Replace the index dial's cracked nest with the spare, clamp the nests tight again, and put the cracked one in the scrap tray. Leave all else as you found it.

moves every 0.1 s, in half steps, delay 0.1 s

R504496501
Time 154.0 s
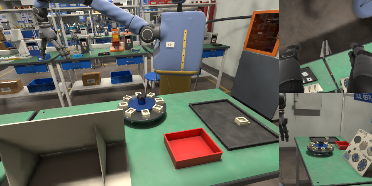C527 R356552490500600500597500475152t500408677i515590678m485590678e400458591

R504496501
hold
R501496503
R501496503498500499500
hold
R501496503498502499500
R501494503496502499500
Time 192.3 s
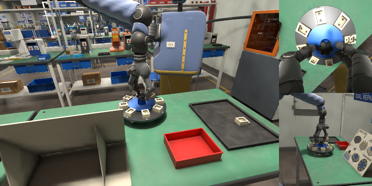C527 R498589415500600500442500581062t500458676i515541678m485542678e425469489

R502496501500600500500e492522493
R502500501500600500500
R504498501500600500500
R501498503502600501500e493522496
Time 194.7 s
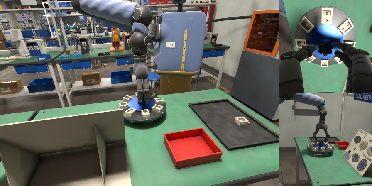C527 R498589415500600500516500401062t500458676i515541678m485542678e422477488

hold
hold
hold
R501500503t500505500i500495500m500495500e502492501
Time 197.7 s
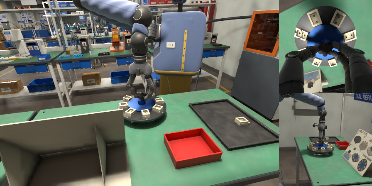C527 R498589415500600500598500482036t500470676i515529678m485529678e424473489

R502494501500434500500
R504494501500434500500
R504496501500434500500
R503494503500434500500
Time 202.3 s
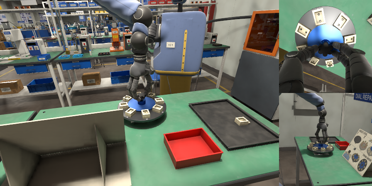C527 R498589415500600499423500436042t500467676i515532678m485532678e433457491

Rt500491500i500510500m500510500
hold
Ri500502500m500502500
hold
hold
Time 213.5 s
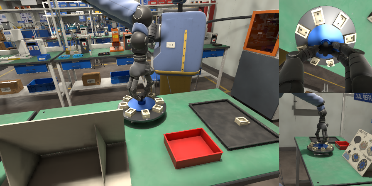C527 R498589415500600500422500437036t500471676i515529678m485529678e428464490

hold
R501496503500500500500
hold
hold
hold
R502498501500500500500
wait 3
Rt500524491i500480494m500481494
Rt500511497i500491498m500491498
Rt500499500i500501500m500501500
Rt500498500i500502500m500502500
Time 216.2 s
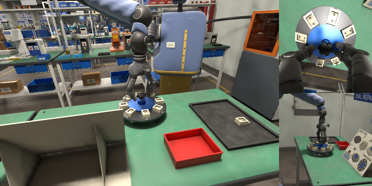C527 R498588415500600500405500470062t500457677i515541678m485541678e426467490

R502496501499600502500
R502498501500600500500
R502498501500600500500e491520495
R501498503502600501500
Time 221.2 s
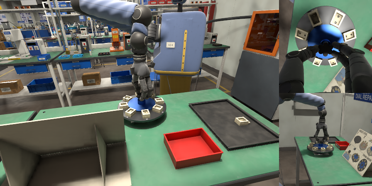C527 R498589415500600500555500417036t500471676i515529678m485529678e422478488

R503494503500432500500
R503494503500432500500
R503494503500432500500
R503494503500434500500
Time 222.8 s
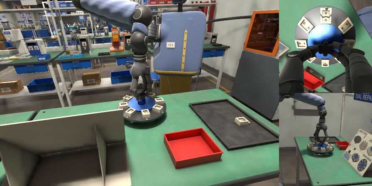C527 R498588415500600500556500583036t500471676i515529678m485529678e424473489

R501494503500434500500
R501492503500432500500
R501492503500432500500
R501492503500434500500
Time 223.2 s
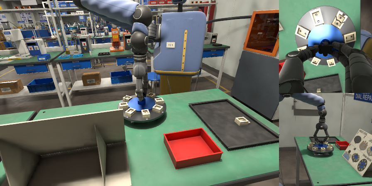C527 R498588415500600500511500599036t500471676i515529678m485529678e424472489

R501492503500434500500
R501492503500432500500
R501492503500432500500
R501492503499434502500
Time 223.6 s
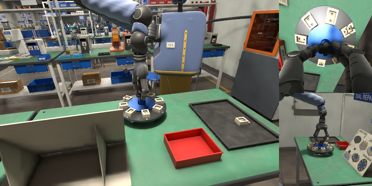C527 R498588415500600501463500593036t500471676i515529678m485529678e425470489

R501492503497434501500
R501492503498432499500
R499492502500432500500
R502494501500434500500
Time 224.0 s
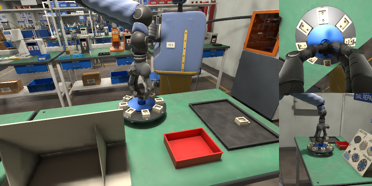C527 R498588415500600500423500564036t500471676i515529678m485529678e425469490

R502492501500434500500
R502492501500434500500
R502492501500434500500
R502494501500434500500
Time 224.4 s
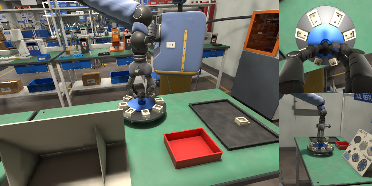C527 R498588415500600500402500521036t500471676i515529678m485529678e427467490

R501498503500434500500
R502498501500434500500
R502496501500434500500
R504496501500434500500
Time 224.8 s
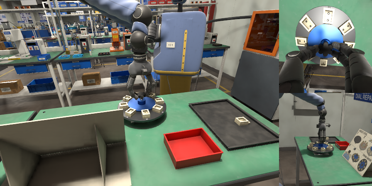C527 R498588415500600500404500473036t500471676i515529678m485529678e428465490

R503496503498440499500
R501496503498462499500
hold
hold
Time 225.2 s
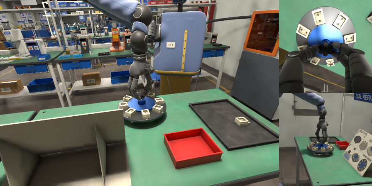C527 R498588415500600500422500437036t500471676i515529678m485529678e428463491

hold
R504494501
R502488501
R502484501
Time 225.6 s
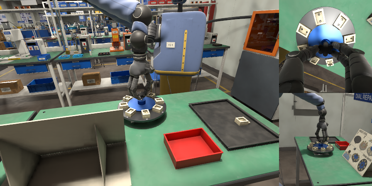C527 R498587415500600500423500437036t500471676i515529678m485529678e428463491

R502484501e506490502
R504486501
R504488501
hold
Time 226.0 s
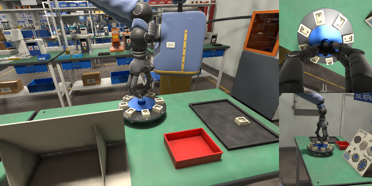C527 R498585415500600500423500437036t500471676i515529678m485529678e429460492

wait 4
R503498503
hold
hold
hold
R491488503499508502500
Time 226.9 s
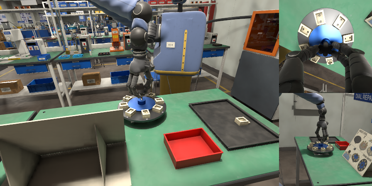C527 R498585415500600500423500437036t500471676i515529678m485529678e429460492

R475480507499516502500
R456482514500526500500
R440488517500532500500
R433496519502536501500
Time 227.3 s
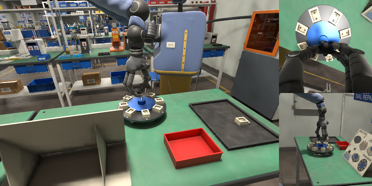C527 R493582417500600499416500446036t500471676i515529678m485529678e426460496

R433502519502536501500
R433504519500536500500e458518540
R430502518499536502500
R430500516499538502500
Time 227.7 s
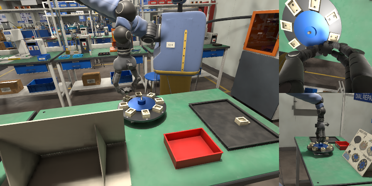C527 R478583420501600500405501469036t500471676i515529678m485529678e417464505

R430504516499536502500
R428508516500536500500
R430514516502536501500e468524536
R436528516501534503500
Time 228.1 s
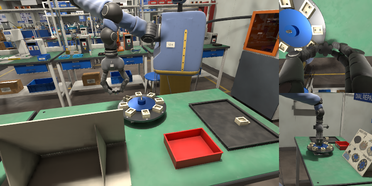C527 R462584424500600500400500496036t500471676i515529678m485529678e408469514

R443542514499530502500
R443552514499530502500
R445556515499528502500
R457560510499524502500e478540510
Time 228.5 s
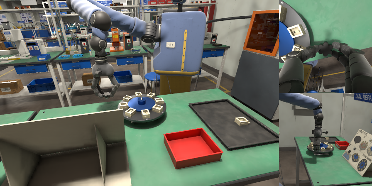C527 R449593427500600500402500519036t500471676i515529678m485529678e402475520

R473566506500520500500
R486558504500514500500
R492544504499508502500
R497520503497504501500
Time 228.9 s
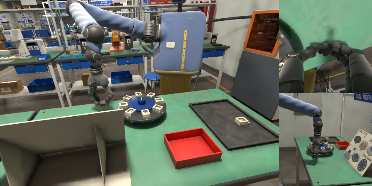C527 R442607428501600501406500534036t500471676i515529678m485529678e399483520

hold
hold
hold
hold
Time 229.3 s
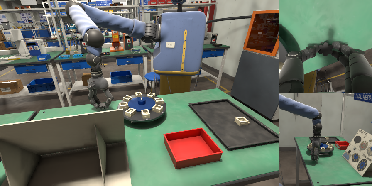C527 R441610428500600500406500535036t500471676i515529678m485529678e398485521

R504498501
R506500502
R504502501
R504502501
R503502503
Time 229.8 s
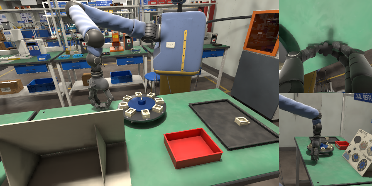C527 R442610428500600500406500535036t500471676i515529678m485529678e398486520

R503502503
R503502503
R504502501
R502502501
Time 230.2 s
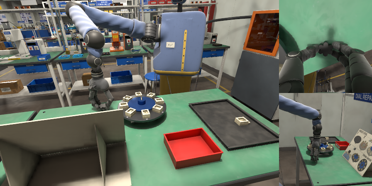C527 R442612428500600500406500535036t500471676i515529678m485529678e398486520

R502502501
hold
R504500501e497516497
R504502501e492524498
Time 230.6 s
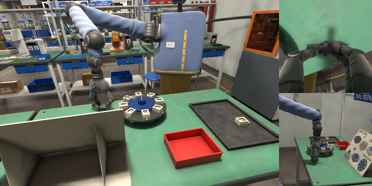C527 R442613428500600500406500535036t500471676i515529678m485529678e398487520

R502504501e492526500
R502496501e500502500
R501496503
hold
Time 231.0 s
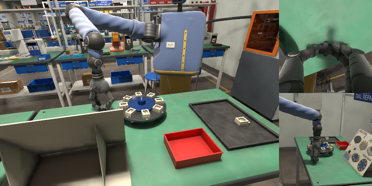C527 R442613428500600500406500535036t500471676i515529678m485529678e397489520

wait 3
R502498501t500522492i500483495m500484495
Rt500508498i500493499m500494499
Rt500499500i500501500m500501500
Rt500498500i500502500m500502500
Rt500497500i500503500m500503500
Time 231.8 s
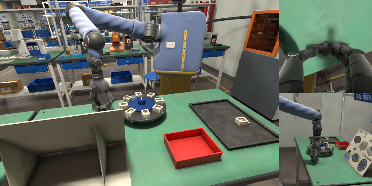C527 R442613428500600500406500535039t500469677i515530678m485530678e397488520

Rt500497500i500504500m500504500
Rt500488500i500511500m500511500
hold
R501496503
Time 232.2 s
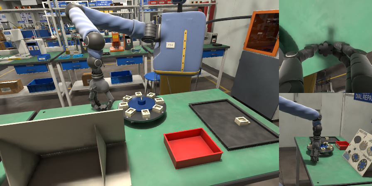C527 R442613428500600500406500535054t500461677i515538678m485537678e397488520

hold
hold
hold
R502482501
R504462501
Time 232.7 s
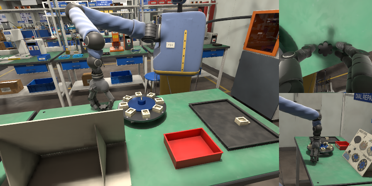C527 R442613428500600500406500535063t500456677i515542678m485542678e397488520

R506440502
R508428500500502500500
R523426499502514501500
R541430496502526501500e519466487
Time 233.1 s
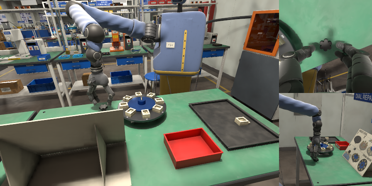C527 R442603428500600499407500536064t500456677i515542678m485542678e397484522

R551434491502530501500
R553438491500530500500
R555456490500532500500
R562474488500534500500
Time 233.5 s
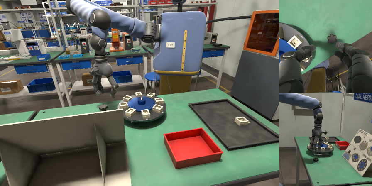C527 R452589427500600500416500554064t500456677i515542678m485542678e401477520

R569488486502534501500e526490456
R569492486500534500500
R570490484500534500500e537470461
R568488483501534498500e543462463
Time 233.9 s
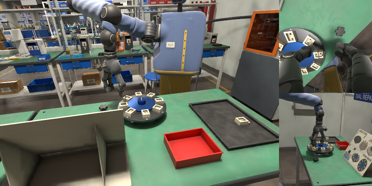C527 R465586424499600500432500573064t500456677i515542678m485542678e407474512

R567486485500534500500
R565488487500534500500
R567492487501534498500
R567492485499534497500e529500461
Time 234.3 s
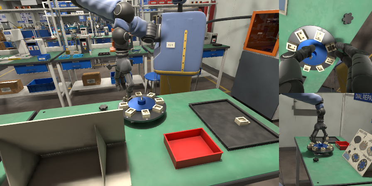C527 R479584420499600500452499588064t500456677i515542678m485542678e415468503

R569500486498532499500
R569506486500530500500
R559512487500524500500
R543512488500516500500
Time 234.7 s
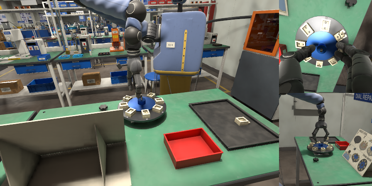C527 R493584417500600500475499597064t500456677i515542678m485542678e422468494

R525506495498508499500
hold
hold
hold
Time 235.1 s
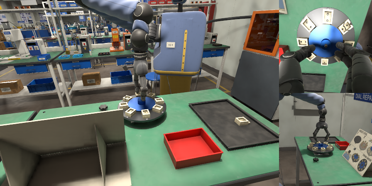C527 R498586415499600500482500598064t500456677i515542678m485542678e425470490

R502504501
R502512501
R502520501
R504526501
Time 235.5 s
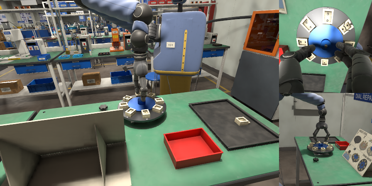C527 R498587415500600500482500598064t500456677i515542678m485542678e425470489

R504530501e499516489
R502528501500500500500
R502520501
R501514503
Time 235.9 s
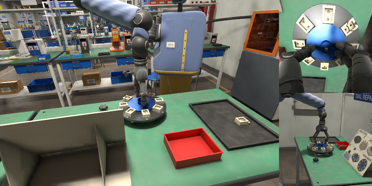C527 R498594415500600500482500598064t500456677i515542678m485542678e425473487

R501506503
hold
hold
Rt500504500i500496500m500496500
Rt500505500i500495500m500495500
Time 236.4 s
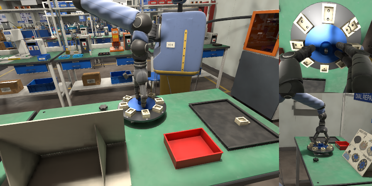C527 R498596415500600500482500598064t500456677i515542678m485542678e424475487

Rt500505500i500495500m500495500
Rt500505500i500495500m500495500
Rt500505500i500495500m500495500
Rt500505500i500495500m500495500
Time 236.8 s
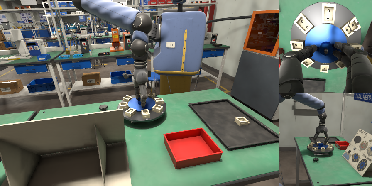C527 R498596415500600500482500598052t500462677i515536678m485536678e424475487

Rt500505500i500495500m500495500
Rt500505500i500495500m500495500
Rt500505500i500495500m500495500
Rt500505500i500495500m500495500
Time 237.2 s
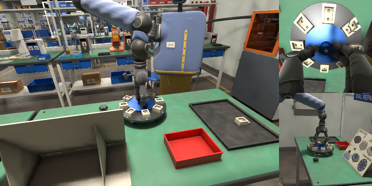C527 R498596415500600500482500598039t500469677i515530678m485530678e424475487

Rt500505500i500495500m500495500
Rt500499500i500495500m500495500
Rt500505498i500497499m500497499
Rt500515495i500489497m500490497
Rt500526490i500483494m500483494
Rt500528489i500480493m500480493
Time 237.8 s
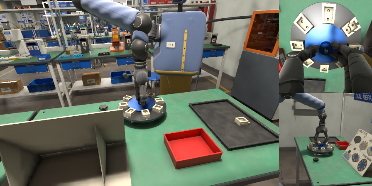C527 R498596415500600500482500598032t500471676i515526678m485526678e424475487

Ri500479493
Rt500525490m500480493
R504492501
R504486501i500480493
R504482501
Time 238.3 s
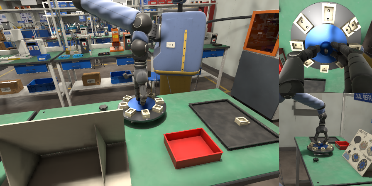C527 R498596415500600500482500598028t500475676i515525678m485525678e425475487

R501482503
R501482503
R502482501
R502482501
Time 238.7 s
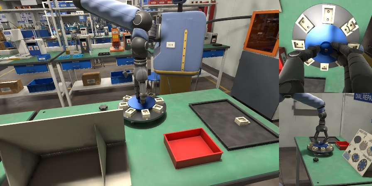C527 R498593415500600500482500598028t500475676i515525678m485525678e424473488

R502482501
R501482503
R502484501
R502484501
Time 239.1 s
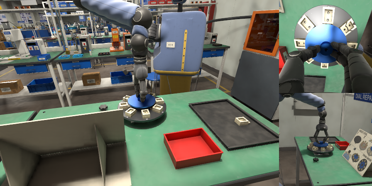C527 R498590415500600500482500598028t500475676i515525678m485525678e425472488

R504484501
R504484501
R503484503
R503484503
